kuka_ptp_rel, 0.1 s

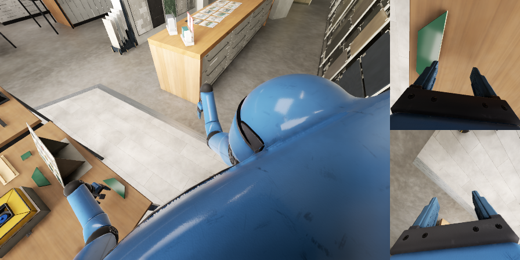R joints 34 26 79 0 -106 -18, 484 -501 210, 0 0 -100, 27 96 0, 74. L joints 12 19 63 -1 -83 11, 517 313 62, 0 1 -100, -39 92 1, 72. Torso joints 845. Base. Camera 62 -46 941, 42 -36 -83, -66 -75 -1

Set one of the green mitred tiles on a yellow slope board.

R: PTP_REL {A1 -0.01, A2 -0.03, A3 0.08, A4 0.00, A5 -0.04, A6 0.00}
L: PTP_REL {A1 -1.82, A2 1.10, A3 -2.63, A4 0.22, A5 1.80, A6 0.47}
